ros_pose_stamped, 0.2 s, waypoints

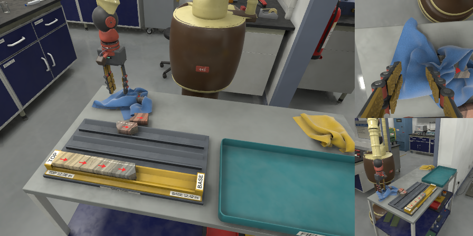R 393 -338 61, -1 0 -100, 4 100 0, 45. Base. Camera 1110 5 583, -74 -9 -67, -15 99 3
pose: {position: {x: 0.3933, y: -0.3378, z: 0.0607}, orientation: {x: -0.021, y: -1.000, z: -0.002, w: 0.004}}
gripper: {position: 0.0452}
base: {forward: 0.0000, left: 0.0000, turn_left: 0.000}

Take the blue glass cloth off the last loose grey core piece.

pose: {position: {x: 0.3938, y: -0.3380, z: 0.0399}, orientation: {x: -0.019, y: -1.000, z: 0.001, w: 0.003}}
base: {forward: 0.0001, left: -0.0001, turn_left: 0.000}
